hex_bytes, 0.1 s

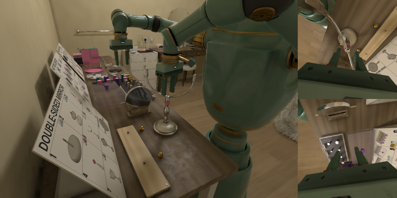R -141 206 833, 0 100 0, -88 0 -47, 45. L 84 260 589, 0 100 0, -75 0 -66, 40. Camera 459, 1 45 89, 100 -2 0

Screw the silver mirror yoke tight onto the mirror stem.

8008008008008008009777F78038197EF8065E6A27
